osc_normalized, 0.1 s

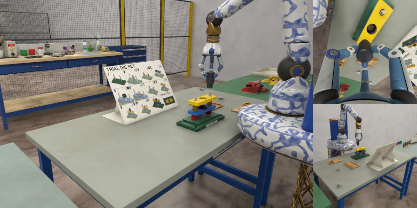R 410 23 240, 0 -1 -100, 100 0 0, 34, tips 0 -26 146, 21 12 145, -21 12 145. Base. Camera -200 1027 442, 66 -69 -30, -72 -70 1

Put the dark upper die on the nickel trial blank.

[0.010, 0.073, -0.063, 0.000, 0.000, 0.000, 0.73, 0.000, 0.000, 0.000, 0.000, 0.000, 0.000, 0.000, 0.000, 0.000, 0.000, 0.000, 0.000]
